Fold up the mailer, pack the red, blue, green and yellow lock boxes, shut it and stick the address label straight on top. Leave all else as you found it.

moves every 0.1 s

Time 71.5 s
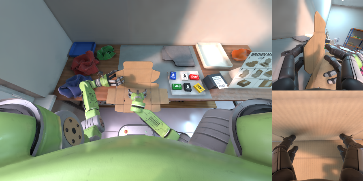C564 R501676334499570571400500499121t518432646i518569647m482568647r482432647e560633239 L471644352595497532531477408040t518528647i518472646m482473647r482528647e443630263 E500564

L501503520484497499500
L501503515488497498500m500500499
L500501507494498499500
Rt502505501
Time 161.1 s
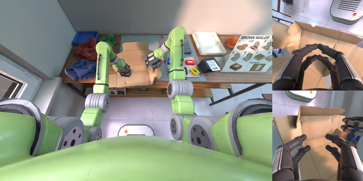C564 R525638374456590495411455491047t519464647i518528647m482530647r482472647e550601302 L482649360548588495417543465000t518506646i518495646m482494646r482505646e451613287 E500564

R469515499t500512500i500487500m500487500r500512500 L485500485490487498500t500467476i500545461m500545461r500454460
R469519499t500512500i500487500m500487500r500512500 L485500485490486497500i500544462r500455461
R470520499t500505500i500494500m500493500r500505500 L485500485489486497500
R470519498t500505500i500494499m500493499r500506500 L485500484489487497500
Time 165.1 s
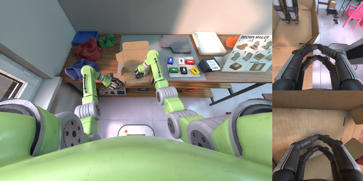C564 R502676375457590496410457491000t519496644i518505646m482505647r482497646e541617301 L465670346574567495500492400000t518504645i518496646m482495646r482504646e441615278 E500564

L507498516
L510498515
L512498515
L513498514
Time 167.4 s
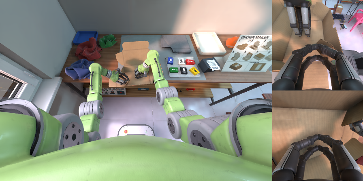C564 R502676375457590496410457491000t519496644i518505646m482505647r482497646e540617301 L478668359577564505507498400000t519504645i518495646m482495646r482504646e444616281 E500564

L491487506
L490487505
L488486504
L486484502
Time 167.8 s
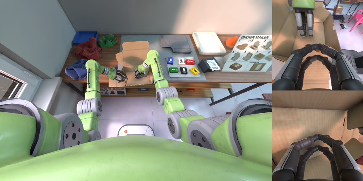C564 R502676375457590496410457491000t519496644i518505646m482505647r482497646e540617301 L474663361577564505507499400000t519504645i518495646m482495646r482504646e442614283 E500564

L485483501
L485484500501500500500t499469478i500544463m500544463r500456462
L484490499505503500500t499476485i500535474m500536474r500465474
L484496497510507499500t500492496i500514492m500515492r500486492
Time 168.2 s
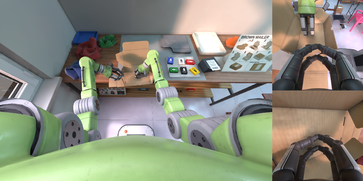C564 R502676375457590496410457491000t519496644i518505646m482505647r482497646e540617301 L467656360577564506506502400000t518504645i518495646m482495646r482504646e440611283 E500564

L484500497513509499500t500505501i500496500m500496500r500505500
L484500497514509499500i500495501m500496501r500505501
L484500497514509499500t500507501i500492501m500493501r500507501
L485500497514509499500t500503501i500496501m500496501r500504501
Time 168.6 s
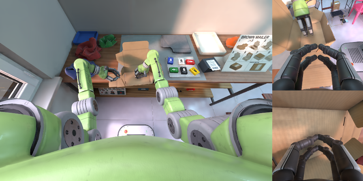C564 R502676375457590496410457491000t519496644i518505646m482505647r482497646e541617301 L461656359579561508494522403003t518510646i518491646m482491647r482509647e438613282 E500564

L484500497513509499500t500505500i500494500m500494500r500506500
L484499497513508499500t500502500i500498500m500497500r500503500
L485500497514508500500t500504500i500495500m500495500r500505500
L485500497514509500500i500498500m500498500r500503500
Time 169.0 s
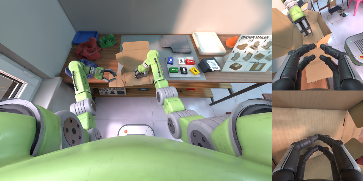C564 R502676375457590496410457491000t519496644i518505646m482505647r482497646e541617301 L454655357581558511482541410011t518514646i518486647m482486647r482514647e435614281 E500564

L485500497513509499500t500504500i500496500m500496500r500504500
L484500497513508499500t500502500i500498500m500498500r500502500
L486504498514508499500t500503500i500496500m500496500r500503500
L487507498514509499500
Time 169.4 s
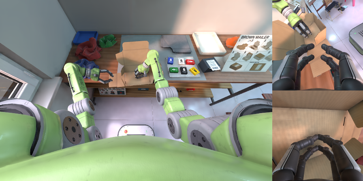C564 R502676375457590496410457491000t519496644i518505646m482505647r482497646e541617301 L448656356583555512473558423018t518517647i518483647m482483647r482517647e432615281 E500564

L487509498513509499500t500503500i500497500m500497500r500503500
L487509498513509500500i500498500
L488510498513508500500t500503500i500498500m500498500r500503500
L488510497514508499500i500498500m500498500
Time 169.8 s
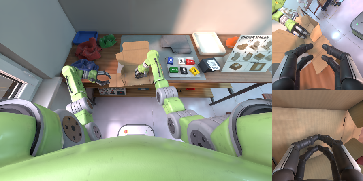C564 R502676375457590496410457491000t519496644i518505646m482505647r482497646e541617301 L442659355585552512464572440024t518520647i518480647m482480647r482520647e429617283 E500564

L487510497514508499500t500502500i500497500m500498500r500503500
L487510497514509500500t500502500m500497500
L488510498513509500500t500502500i500498500r500502500
L487509498513508500500t500502500i500498500m500498500r500502500
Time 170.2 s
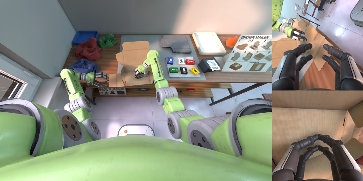C564 R502676375457590496410457491000t519496644i518505646m482505647r482497646e541617301 L437663354587548511459583461030t518523647i518477647m482477647r482523647e425618285 E500564

L487509498514508499500t500502500i500498500m500498500r500502500
L489508498513508499500
L493505498508505500500
hold
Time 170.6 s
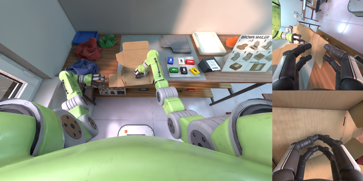C564 R502676375457590496410457491000t519496644i518505646m482505647r482497646e541617301 L432666353589545510457588480033t518525647i518475647m482475647r482525647e422618287 E500564

hold
L501500501
hold
L501502501
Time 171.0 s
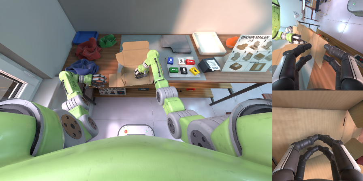C564 R502676375457590496410457491000t519496644i518505646m482505647r482497646e541617301 L432666353588546510457588481033t518525647i518475647m482475647r482525647e421618287 E500564

L503511501504502500500
L505521501507505500500
L506526501509506500500
L507524501509505500500
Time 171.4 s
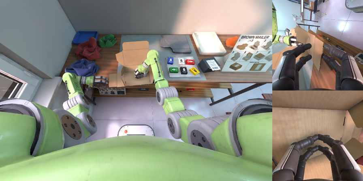C564 R502676375457590496410457491000t519496644i518505646m482505647r482497646e541617301 L434674353589544509456590491033t518525647i518475647m482475647r482525647e421621289 E500564

L514515501
L521505502502501500500m500501500
L526500503
L527500503t500499500i500501500r500499500
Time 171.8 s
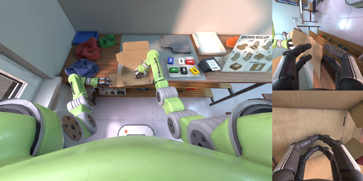C564 R502676375457590496410457491000t519496644i518505646m482505647r482497646e541617301 L440677353590544508457590497033t518525647i518475647m482475647r482525647e425624288 E500564

L527500503
L524500503
L515500502
hold
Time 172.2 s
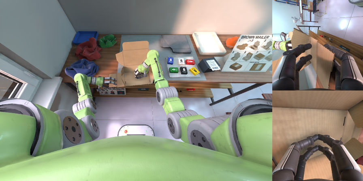C564 R502676375457590496410457491000t519496644i518505646m482505647r482497646e541617301 L451677355589544508456590497032t518524647i518476647m482476647r482524647e430626285 E500564

Le502505497
hold
hold
L502496500499500504500t500499500i500501500m500502500r500498500
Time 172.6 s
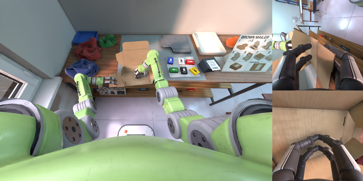C564 R502676375457590496410457491000t519496644i518505646m482505647r482497646e541617301 L451677355590544508456590497032t518524647i518476647m482476647r482524647e430627285 E500564

L504491500499500509500t500498500i500502500
L505489501499500511500t500495499i500507498m500507498r500492498
L506489501499500511500t500490497i500515495m500515495r500485495
L504492501499500511500t500485495i500521492m500521492r500478492
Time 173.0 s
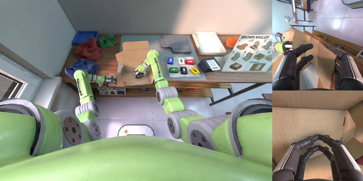C564 R502676375457590496410457491000t519496644i518505646m482505647r482497646e541617301 L452673355582556508444583495021t518519646i518482645m482482645r482518646e434627281 E500564

Ri500454460 L502496502499500512500t500502501i500497501m500497501r500502501
L501498503498500513500t500506503i500491504m500491504r500508503
L502497504498500514500t500507503r500511504
L502497503499500514500i500495502m500495502r500506502
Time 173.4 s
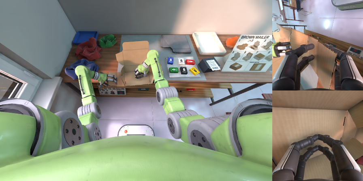C564 R502676375457590496410457491000t519496644i518505646m482505647r482497646e541617301 L453672356570571507429571493022t518520647i518482646m482482646r482519647e437627280 E500564

L502498503499500513500i500499500m500501500r500501500
L502498503499500513500i500501500m500501500r500498500
L501499502498500514500i500501500r500498499
L502499501498500514500t500495498i500506498m500506498r500492497
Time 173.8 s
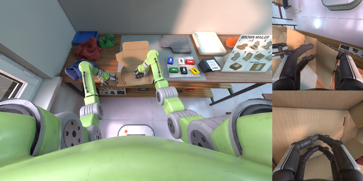C564 R502676375457590496410457491000t519496644i518505646m482505647r482497646e541617301 L453672356557582506419558492022t518520647i518481646m482482647r482520647e441626280 E500564

L502500501498500514500t500489496i500514495m500514495r500485494
L502500501499500514500t500483494i500523490m500523490r500476490
L502500501499501514500t500483493i500523489m500523488r500477489
L503500501498500513500t500492497i500512495m500514494r500486494
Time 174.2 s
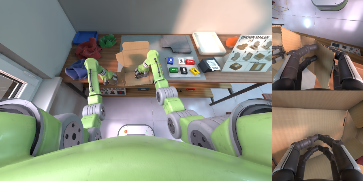C564 R502676375457590497410457491000t519496644i518505646m482505647r482497646e540617301 L454672357537593504408538491001t518509643i518492643m482492643r482509643e444626280 E500564

L502500502498500514500t500499499i500506498m500507497r500493497
L502499502499500515500t500502501i500501500m500502500r500498500
L503499501499500515500t500502501i500499500m500501500r500499500
L503499501498500515500t500499500i500501500
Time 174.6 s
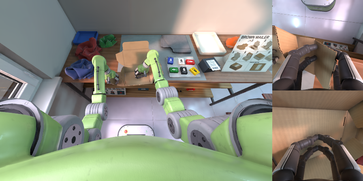C564 R502676375457590497410457491000t519496644i518505646m482505647r482497646e541617301 L454672357520598502403520490003t518511644i518492643m482492643r482510644e448625281 E500564

L503500501498501515500i500500499m500500499r500498499
L503500500498501515500i500500499r500498499
L503500500499500515500t500497499i500501500m500501500
L503500500499500515500m500501500
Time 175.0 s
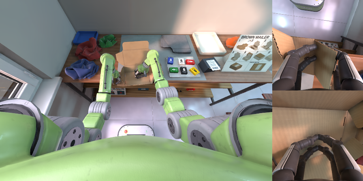C564 R502676375457590497410457491000t519497644i518505646m482505647r482497646e540617301 L454672357497600499401497491005t518512645i518491643m482491643r482511644e452624282 E500564

L503500500498500514500
L502500500499500510500t500497498m500502500r500497499
L501500500
R500510497499500499500r500544462 Lt500496498i500502499r500497498
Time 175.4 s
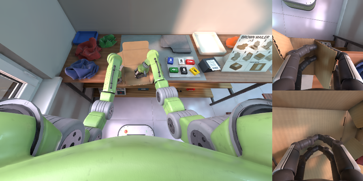C564 R502676375457590497410457491000t519497644i518505646m482505647r482497646e540617301 L455671357483598498402483491004t518511644i518491643m482491643r482511644e455624283 E500564

Lt500496498r500496498e500504503
Li500503499
Lt500496498m500502499r500496498
L500500500499500501500t500495498m500503499
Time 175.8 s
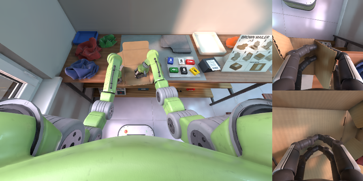C564 R502676375458591497410457491000t519497644i518505646m482505647r482497646e540617301 L455671357483599499402483491004t518511644i518491643m482491643r482510644e455625283 E500564

L501500500499500505500r500495498
L502500500499500511500t500502501i500497502m500497502r500501501
L503500500498500514500t500499501i500504500m500504500r500496500
L503500500498500514500t500494498i500510496m500511496r500489496
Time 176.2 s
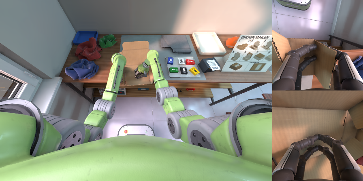C564 R502676375458591497410458491000t519497644i518505646m482505647r482497646e540617301 L455671357471596497405471491006t518512645i518490644m482490644r482511644e458624285 E500564

L503500500499500513500t500490495i500514494m500514494r500485493
L502500500499500513500t500493497i500510496m500510496r500490496
L502500500498500514500t500498500i500506498m500506498r500495498
L502500500498500513500t500500501i500504499m500504499r500497499
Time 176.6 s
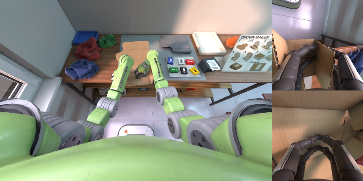C564 R502676375458590497410457491000t519497644i518505646m482505647r482497646e540617301 L456671357456590495411456492002t518509644i518491644m482491644r482509644e462623287 E500564

L501500500499500508500t500501500i500502499m500502499r500499499
Lt500501500i500501500m500501500r500501500
L499500500500500501500t500502500i500499500m500499500r500502500
Li500498501m500498501
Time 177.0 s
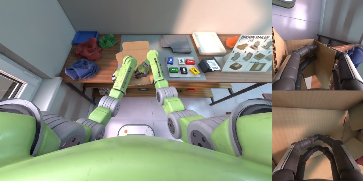C564 R502676375458590497410457491000t519497644i518505646m482505647r482497646e540617301 L456671357448585494415448492006t518513645i518490644m482491644r482511645e464623288 E500564

Lt500499500i500501500m500500501r500499500
L500501500t500495498i500505498m500505498r500494498
L500501500500500497500t500497499i500504499m500504499r500496499
L499501500501500491500t500501500i500500499m500500499r500501500
